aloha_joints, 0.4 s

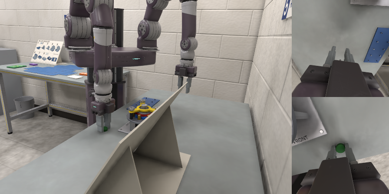R joints -8 30 66 87 4 -4 -25, 313 -153 15, 1 0 -100, 49 -87 1, 31. L joints 15 18 40 115 0 7 -75, 320 258 144, 0 0 -100, -87 -50 0, 31. Torso joints 802. Base. Camera 1067 -377 409, -83 47 -31, 48 88 4
[0.261, 0.313, 0.691, 2.013, 0.005, 0.129, -1.315, 0.33, -0.142, 0.526, 1.154, 1.517, 0.069, -0.062, -0.439, 0.33, 0.802, 0.000, 0.000, 0.000]

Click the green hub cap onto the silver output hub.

[0.262, 0.306, 0.705, 2.005, 0.006, 0.130, -1.317, 0.33, -0.143, 0.523, 1.105, 1.579, 0.034, -0.074, -0.402, 0.01, 0.803, 0.000, 0.000, 0.000]
